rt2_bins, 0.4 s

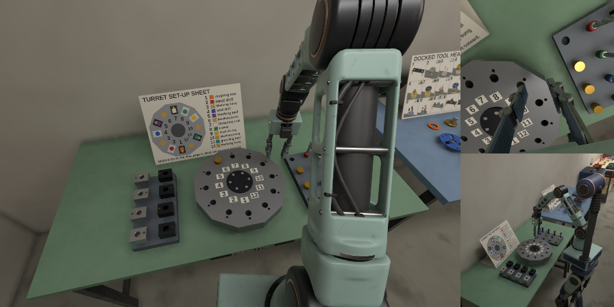R 533 -20 116, 0 1 -100, 0 -100 -1, 43. Base. Camera -2 137 724, 65 2 -76, 3 -100 0

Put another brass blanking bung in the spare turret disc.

0 127 59 96 128 128 128 175 128 128 128
